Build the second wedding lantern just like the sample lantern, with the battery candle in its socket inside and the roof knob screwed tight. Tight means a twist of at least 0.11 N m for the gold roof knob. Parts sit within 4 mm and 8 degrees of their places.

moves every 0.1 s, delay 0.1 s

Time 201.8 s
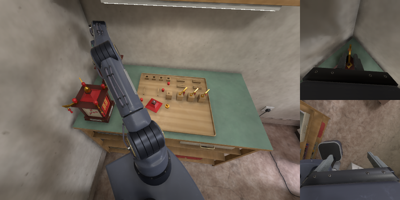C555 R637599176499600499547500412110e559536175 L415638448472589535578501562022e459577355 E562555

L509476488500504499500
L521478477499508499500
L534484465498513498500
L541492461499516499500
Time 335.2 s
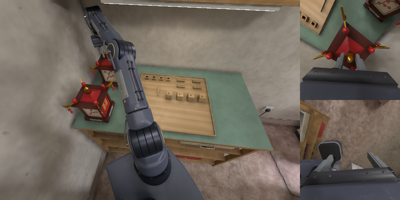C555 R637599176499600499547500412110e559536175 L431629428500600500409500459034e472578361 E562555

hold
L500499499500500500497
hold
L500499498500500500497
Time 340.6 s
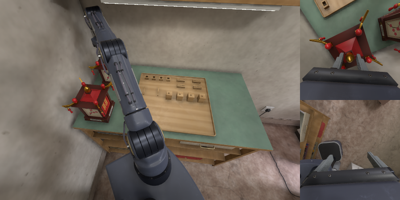C555 R637599176499600499547500412110e559536175 L431629428500600500441500419040e465575357 E562555

L500499499500477500500
L500499499500457500500
L500499499500445500500
L499499499500443500500
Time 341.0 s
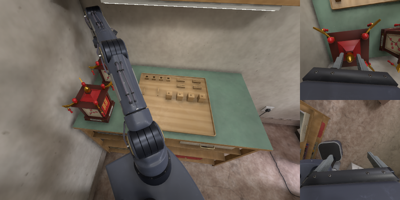C555 R637599176499600499547500412110e559536175 L431629428500600500478500402040e466576357 E562555

L500499499500442500500
L500499499500442500500
L500500499500443500500
L500500499500442500500
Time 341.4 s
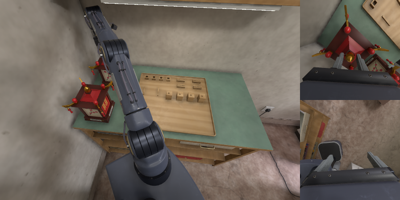C555 R637599176499600499547500412110e559536175 L431629428500600500565500424040e467576358 E562555

L500499499500442499500
L500499499500441499500
L499499499500442500500
L500499499500443500500
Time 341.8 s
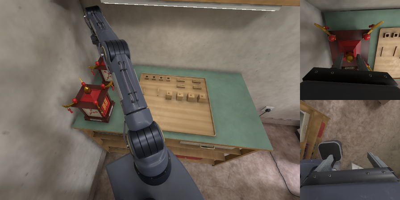C555 R637599176499600499547500412110e559536175 L431629428501600500599499486040e467577359 E562555

L500499499500443500500
L500498499500443500500
L500499499500443500500
L500499499500442500500
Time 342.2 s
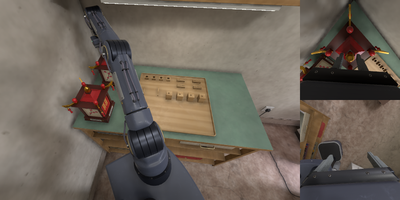C555 R637599176499600499547500412110e559536175 L431629427500600500578500563040e468577359 E562555

L500499498500443500500
L500499498500442500500
L500499499500442500500
L500499499500442500500
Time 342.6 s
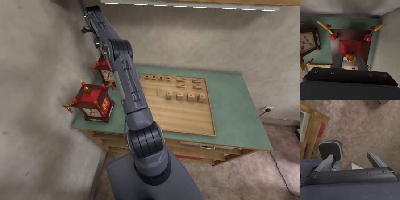C555 R637599176499600499547500412110e559536175 L431629427500600500507500600040e469577359 E562555

L500499499501442500500
L499498499501442500500
L500499499500443500500
L499499499500441500500
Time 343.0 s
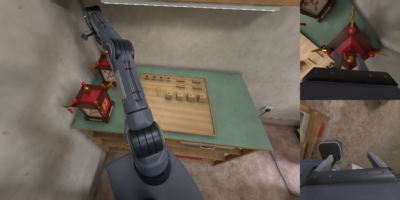C555 R637599176499600499547500412110e559536175 L431629427500600500425500566040e470577360 E562555

L500499499500442500500
L500499499500441500500
L500499499500442500500
L500499499500446500500
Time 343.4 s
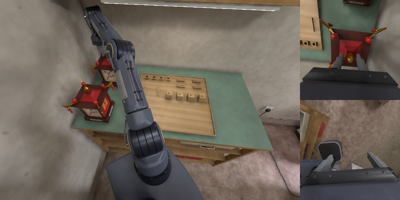C555 R637599176499600499547500412110e559536175 L431629428500600500400500500040e471577361 E562555

L500499499500465500500
L500499499500486500500
hold
hold
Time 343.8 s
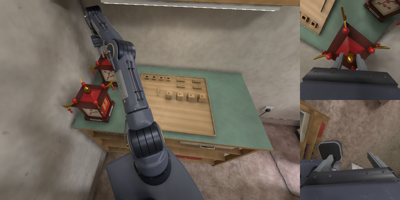C555 R637599176499600499547500412110e559536175 L431629428500600500409500459040e471578361 E562555

L500499499501501500497
hold
L500499499500500500500
hold
